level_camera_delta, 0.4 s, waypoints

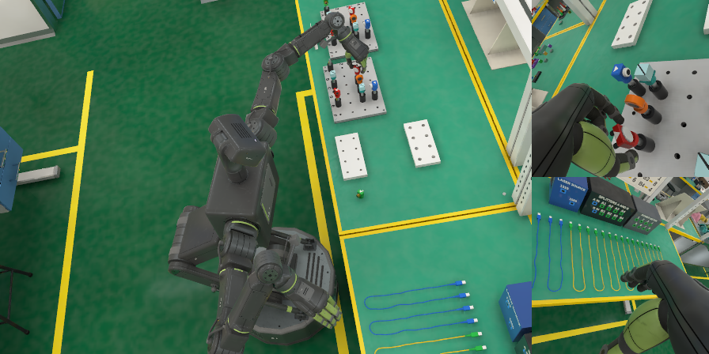R -128 1418 495, 0 100 0, 88 0 -48, 96, tips 15 -12 123, 21 106 124, 4 106 125, -13 107 122, -28 104 102. L 62 1649 1551, 0 100 0, -77 0 64, 24, tips 15 -20 124, 15 -73 125, 6 -44 66, -10 -41 58, -22 -41 52. Camera 1750, -16 83 54, 98 19 0

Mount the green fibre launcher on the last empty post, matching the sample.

R500500500500500500500 L500484498500500500502t500501500i500497500m500500508r500501507l500501505
